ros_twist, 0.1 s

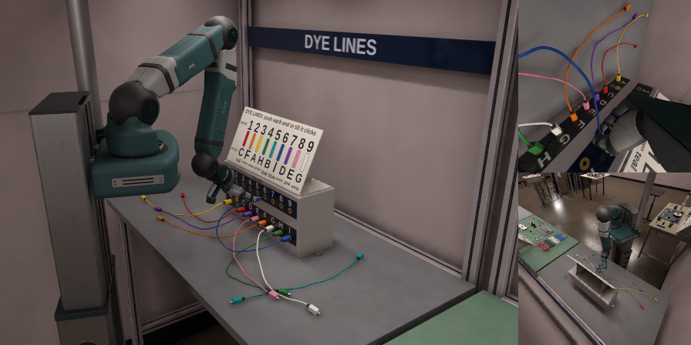R 381 241 150, 85 -5 -52, -14 94 -32, 1, tips 16 36 124, 16 60 125, 6 45 62. Base. Camera 118 -1139 737, 19 92 -34, 98 -21 -1

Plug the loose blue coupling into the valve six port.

twist: {linear: {x: 0.032, y: 0.013, z: 0.000}, angular: {x: -0.22, y: -0.17, z: 0.17}}
gripper: {position: 0.000}
thumb: {thumb_x: 0.000, thumb_y: 0.000, thumb_z: 0.000}
index: {index_x: 0.000, index_y: 0.000, index_z: 0.000}
middle: {middle_x: 0.000, middle_y: 0.000, middle_z: 0.000}
cmd_vel: {linear: {x: 0.000, y: 0.000}, angular: {z: 0.00}}
